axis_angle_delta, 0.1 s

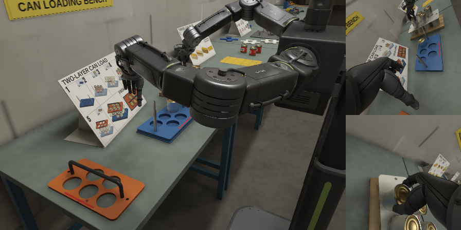R 613 -189 174, 0 0 -100, 75 -67 0, 47, tips 13 10 105, 21 70 105, 5 69 105, -8 34 51, -17 33 46. L 502 325 242, 0 0 -100, -67 74 0, 81, tips 13 10 103, 18 -89 104, 3 -90 105, -11 -90 102, -24 -88 86. Base. Camera 28 911 587, 44 -76 -49, -87 -50 -1

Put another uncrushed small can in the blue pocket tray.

right position: 0.1 5.5 0.8; rotation: 0.00 0.01 1.00 10.0; gripper: 3.3; thumb: 0.3 3.4 -0.9; index: -0.3 -1.8 -0.3; middle: 0.0 -1.7 -0.4; ring: 0.0 0.0 -0.2; little: 0.0 0.0 -0.1
left position: 0.0 0.0 0.0
base: 0.0 0.0 0.0
